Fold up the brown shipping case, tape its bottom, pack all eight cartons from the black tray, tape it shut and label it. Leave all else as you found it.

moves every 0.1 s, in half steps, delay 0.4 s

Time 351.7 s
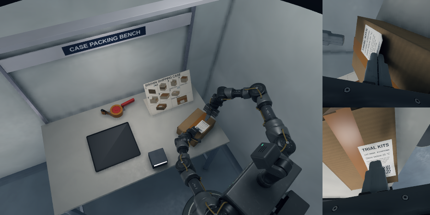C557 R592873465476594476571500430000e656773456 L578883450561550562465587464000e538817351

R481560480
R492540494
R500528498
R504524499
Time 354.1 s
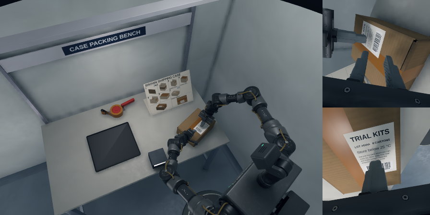C557 R583883456476594476571500430000e647780455 L565872437556560557458580457030e512814339

R502488500 L471474474493500506500
R497470495 L470474477493502506500
R476470477 L471472474493502506500e468470487
R461488458 L474470471495500505500e468470487
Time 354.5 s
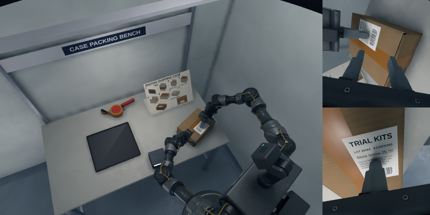C557 R583885456476594476571500430000e647782454 L559866431553566554454575453059e505810335

R467508465 L472470470495500505500
R484520483 L470472470493500506500
R498528499 L471472472493500506500
R502528501 L475474473493500506500
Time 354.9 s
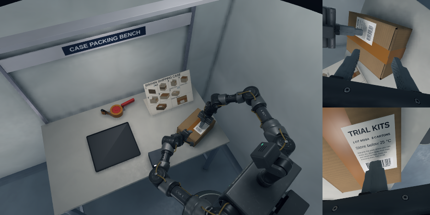C557 R581881453476594476571500430000e647780455 L554861427550570551451572450060e500806333

R504518501 L474472471495502505500
L473474474495502505500
L480484486
hold
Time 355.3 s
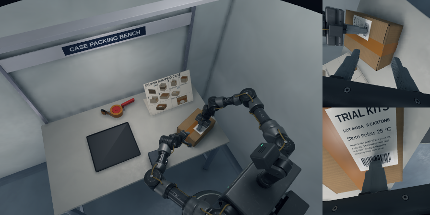C557 R577885450476594476571500430000e643783454 L548855421547574548448567447060e494801330

L500502502
hold
hold
hold
